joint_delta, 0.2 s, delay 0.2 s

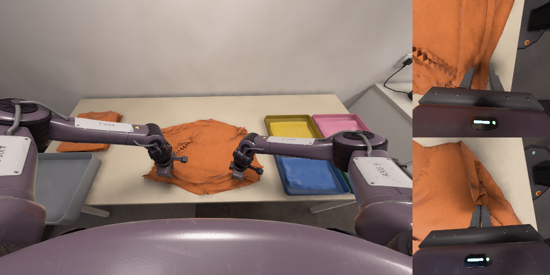R joints 64 33 -108 86 -56 -20 70, 411 -167 32, 0 0 -100, -94 34 0, 2. L joints 84 36 -125 101 -52 -11 54, 403 165 102, 0 0 -100, -99 14 0, 35. Torso joints 890. Base. Head 0 55. Camera 127 -16 793, 57 1 -82, 0 -100 -1

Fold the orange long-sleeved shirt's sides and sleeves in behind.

R500500500500500500500503 L498495499496501500493497 B500500500
